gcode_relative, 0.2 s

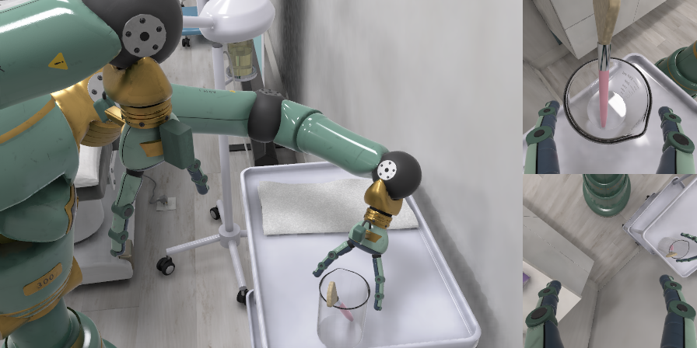R 358 11 1223, 0 0 -100, 0 100 0, 83, tips 0 -50 96, 0 49 97. L 409 270 935, 1 -64 -76, -100 -1 0, 83, tips 0 49 96, 0 -50 97. Camera 652 -213 1535, -51 62 -60, 78 63 -1

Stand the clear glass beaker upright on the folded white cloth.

T2 G91 G1 X-0.3 Y-7.7 Z-10.4
